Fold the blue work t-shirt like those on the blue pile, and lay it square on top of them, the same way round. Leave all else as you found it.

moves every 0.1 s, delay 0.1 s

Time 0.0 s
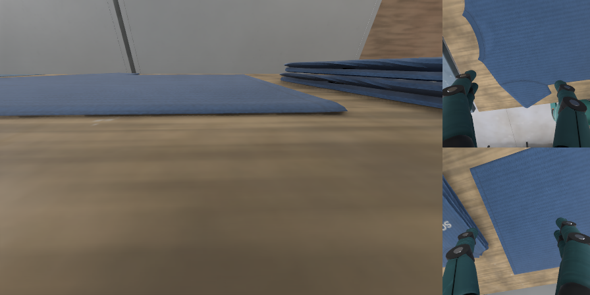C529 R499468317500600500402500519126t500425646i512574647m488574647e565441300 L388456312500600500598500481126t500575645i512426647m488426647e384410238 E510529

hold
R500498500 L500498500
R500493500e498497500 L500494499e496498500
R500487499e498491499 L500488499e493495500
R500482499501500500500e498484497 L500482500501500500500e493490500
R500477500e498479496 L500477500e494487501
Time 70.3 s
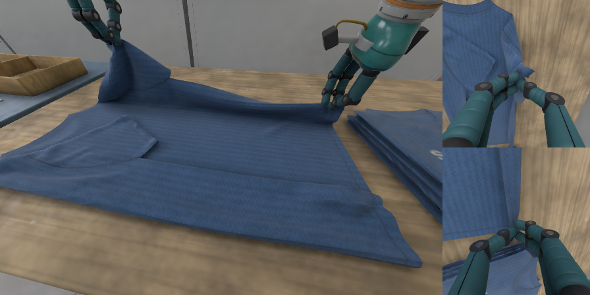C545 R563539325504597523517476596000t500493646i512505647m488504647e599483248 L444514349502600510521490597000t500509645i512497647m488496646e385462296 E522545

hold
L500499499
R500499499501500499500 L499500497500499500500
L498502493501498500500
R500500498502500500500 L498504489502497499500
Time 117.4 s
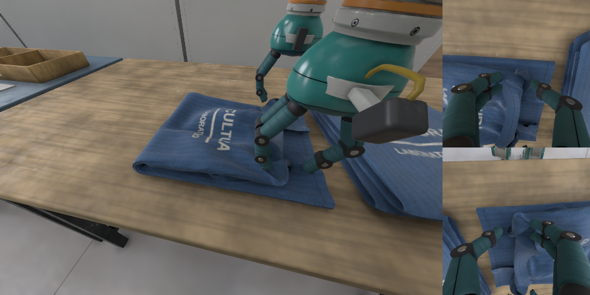C545 R526541286494600502402494521045t500469645i512530646m488530646e595489249 L536541337499600500598501479045t500532645i512469647m488469646e467472309 E522545

hold
hold
hold
L499500500
R499501500
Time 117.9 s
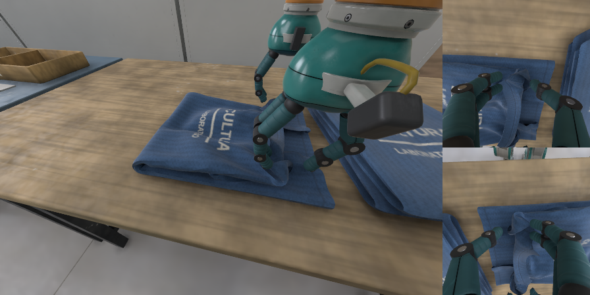C545 R526541286495600502402494521045t500469645i512530646m488530646e594489249 L536541337500600501598501479045t500532645i512469647m488469646e467472309 E522545

hold
hold
hold
R498500501499500497500t500503500i500497500m500497500 L497500497499500497500t500497500i500503500m500503500
R496500504499500493500t500511500i500489500m500488500 L494500495499500495500t500489500i500512500m500511500
R494500508499500492500t500511500i500489500 L491501495499500493500t500489500i500512500m500512500
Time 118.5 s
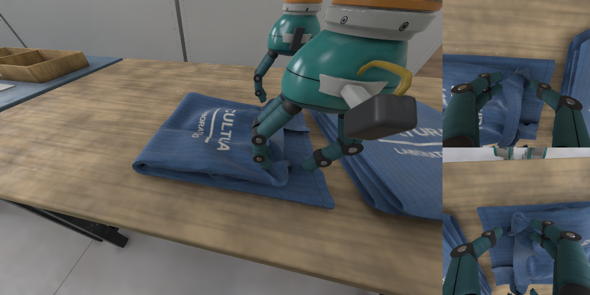C545 R526541286496600501402496521044t500469645i512530646m488530646e593489250 L535541336501600500598499479045t500531645i512470647m488469646e465472310 E522545

R493500511498500492500t500511500i500488500m500488500 L491501494498500493500t500489500i500512500m500512500
R494502510498500492500t500502500i500499500m500499500 L493502495498500493500t500498500i500501500m500501500
R495502509499500492500t500506498i500496499m500495499e480491513 L496502496499500493500t500494498i500505498m500505498
R497504505499500492500t500503500i500497500m500497500e483489512 L498504498499500494500t500497500i500504500m500503500
R498506503499500492500m500495500e485489510 L499505499498500494500m500504500
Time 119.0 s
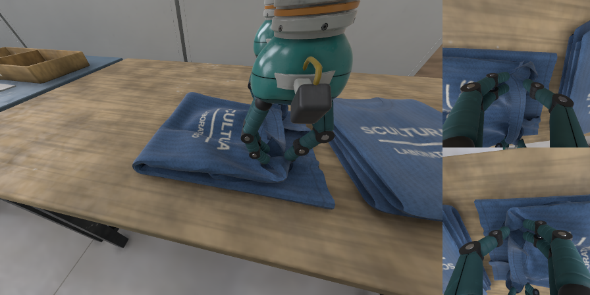C545 R523542291513599498403513521019t500482644i512519646m488518646e581484259 L532542333515599498597485479019t500518644i512482646m488482646e452475313 E522545

R499510501498500492500t500502501i500496500e486491509 L499510500498500494500t500498501i500503501m500503501
R500511500498500493500t500503499m500497499e487494507 L501510500499500494500t500498500i500502500m500501500
R505510498499500496500t500511496i500492497m500492497 L505509499499500496500t500491497i500507497m500507498
R509506497t500516493i500488495m500487495 L510505499t500488495i500510496m500510496
R513503497t500512495i500490497m500491497 L513503498t500490496i500508497m500508497
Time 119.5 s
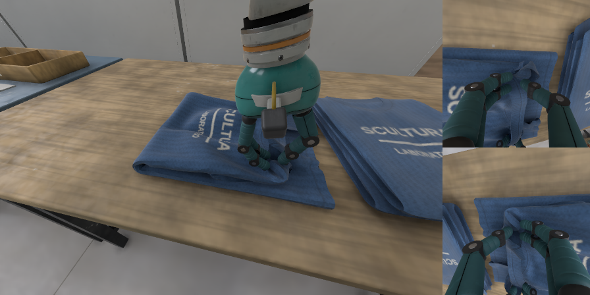C545 R524547291524597495405524520004t500490643i512512645m488510645e578482261 L533546333523597495595476480007t500512644i512489645m488487646e450479313 E522545

R513502498t500505499i500495499m500496499 L512503498t500496499i500504499m500504499
R512502498t500500501i500498500m500501501 L511502498t500501501i500500501m500500501
R511502497t500498502i500499501m500502502 L511502498t500503503i500498502m500498502
R512502498t500497502i500500501m500503502 L512501498t500504503
R512502498t500497502 L513501497m500498501
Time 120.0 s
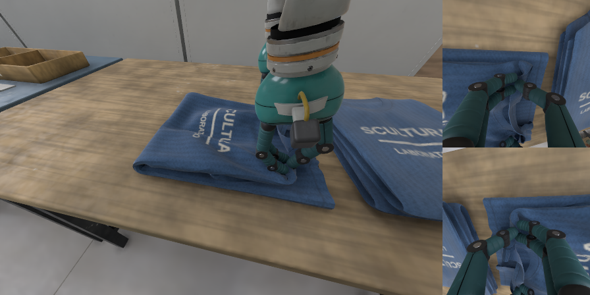C545 R530548289523597495405524520000t500493643i512509645m488506644e584483258 L539548332523597495595476480000t500507643i512493645m488492645e456480311 E522545

R512502498m500502501 L512501497m500499501
R512501498t500498501i500500501 L512502497
R512501498 L511502497t500501501i500499501m500499501
R512501498m500501501 L511501497t500505501i500495501m500496501
R512501498t500495501i500503500m500506501 L511501498i500495501
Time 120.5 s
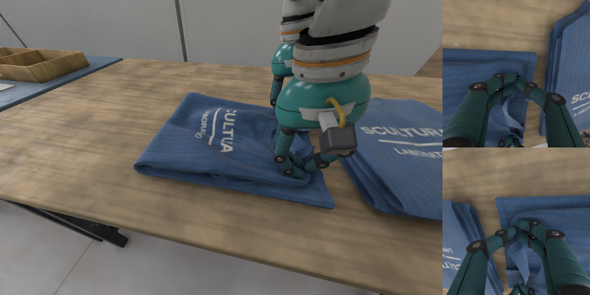C545 R537549288523597495405524520002t500490645i512510647m488508645e589482255 L546549330523597495595476480002t500510645i512492646m488490646e463480309 E522545

R512501497i500504500 L512501497
R512501497i500504500 L512500497
R512501497i500503500 L512500497i500499500
R512501497 L511501498i500499500
R511501498 L510501498
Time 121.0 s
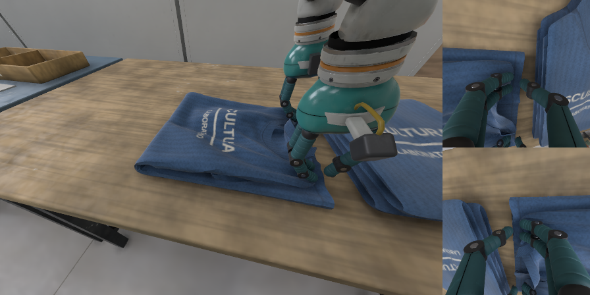C545 R543549287523597495405524520011t500486645i512515647m488513646e594482252 L552549329523597495595476480010t500514646i512487647m488487647e469480307 E522545

R506500499 L507500498
R502500499i500499500
hold
R500500500
Ri500499500
hold
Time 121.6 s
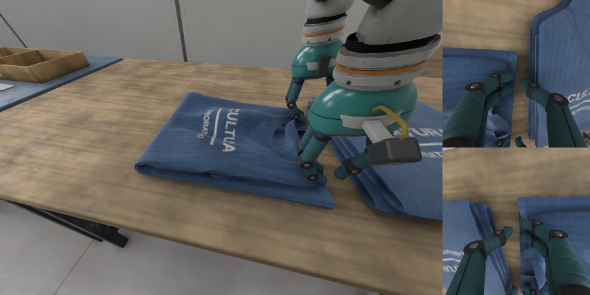C545 R546549286523597495405524520011t500485646i512514647m488513646e595482251 L554549328523597495595476480011t500514646i512486647m488487647e471480306 E522545

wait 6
R501500500
hold
R500499500 L500499500
R498494500500500502500 L499494500500500502500
R497488501501500504500 L498488501501500503500
R498485501501500504500 L498486501501500504500
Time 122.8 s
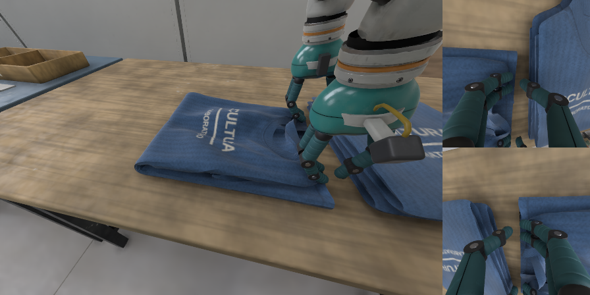C545 R545547286521598495405522520011t500485646i512514647m488513646e596481250 L554547328522598495595478480011t500514646i512486647m488487647e471479306 E522545

R497486500501500504500 L496487501501500505500
R498491500 L497492500
hold
hold
hold
